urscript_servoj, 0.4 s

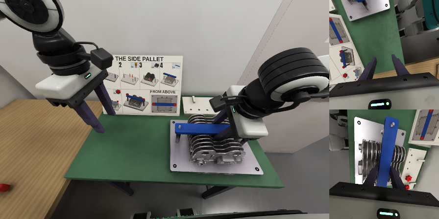R joints 121 57 -108 139 -89 82 -4, 360 -212 127, 27 -3 -96, 96 -10 27, 42. L joints 137 39 -119 115 124 -80 141, 376 161 194, 0 0 -100, -97 23 0, 57. Torso joints 330. Base. Head -4 46. Camera 151 -6 460, 69 -5 -72, -7 -100 0
servoj([2.1161, 1.0033, -1.8837, 2.4328, -1.5470, 1.4365, -0.0622]) # right
rq_move(172) # right
servoj([2.3917, 0.6776, -2.0686, 2.0051, 2.1605, -1.3972, 2.4563]) # left
rq_move(142) # left
set_torso([0.330])
set_base([0.000, 0.000, 0.0000])
set_head([-0.0711, 0.7999])

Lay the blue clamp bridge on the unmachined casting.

servoj([2.1129, 1.0051, -1.8851, 2.4355, -1.5513, 1.4353, -0.0603]) # right
rq_move(142) # right
set_base([0.000, 0.000, -0.0001])
